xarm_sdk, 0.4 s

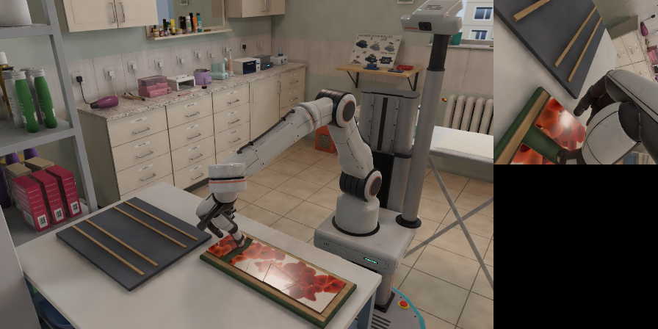R 544 -208 43, -38 17 -91, -16 -98 -12, 44, tips 21 22 176, 22 111 178, 9 62 105, -14 57 94, -30 56 84. Base. Camera 1244 387 686, -73 -55 -41, -59 81 -2
arm.set_servo_cartesian([543.6, -208.0, 42.9, -172.6, 23.3, -6.3])
arm.set_gripper_position(272)
arm.move_thumb(21.4, 21.5, 176.5)
arm.move_index(21.5, 110.9, 178.0)
arm.move_middle(8.7, 61.8, 105.2)
arm.move_ring(-14.0, 57.2, 93.7)
arm.move_little(-30.3, 55.9, 83.7)
base.move(0.0, 0.0, 0.0)

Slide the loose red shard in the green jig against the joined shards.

arm.set_servo_cartesian([544.6, -181.2, 45.4, -171.0, 23.1, -5.5])
arm.set_gripper_position(273)
arm.move_thumb(20.7, 21.1, 176.5)
arm.move_index(21.6, 110.9, 178.0)
arm.move_middle(8.9, 61.6, 105.1)
arm.move_ring(-14.0, 57.3, 93.6)
arm.move_little(-29.8, 55.6, 84.3)
